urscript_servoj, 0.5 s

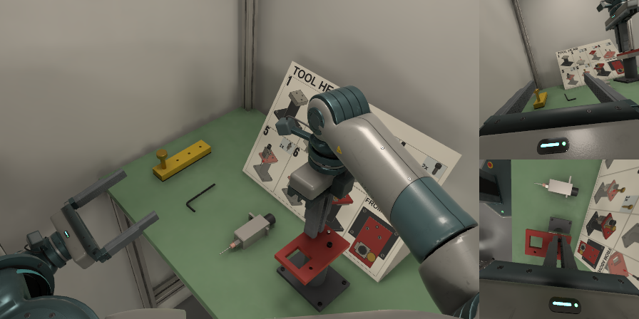R joints 82 52 -77 116 -91 98 163, 536 -274 152, -1 1 -100, 98 -18 -1, 9. L joints -35 2 -17 132 -36 6 23, 421 87 99, 93 -28 23, -27 -96 -10, 128. Torso joints 718. Base. Camera 58 -461 788, 58 44 -69, 60 -80 0
servoj([1.4338, 0.9081, -1.3370, 2.0212, -1.5826, 1.7168, 2.8513]) # right
rq_move(238) # right
servoj([-0.6026, 0.0358, -0.2924, 2.3069, -0.6330, 0.1042, 0.4075]) # left
rq_move(0) # left
set_torso([0.718])
set_base([0.000, 0.000, 0.0000])

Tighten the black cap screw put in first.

servoj([1.4387, 0.9070, -1.3517, 2.0264, -1.5903, 1.7147, 1.8678]) # right
rq_move(208) # right
servoj([-0.6040, 0.0339, -0.2900, 2.3034, -0.6325, 0.1098, 0.4071]) # left
set_torso([0.720])
set_base([0.000, 0.000, -0.0002])
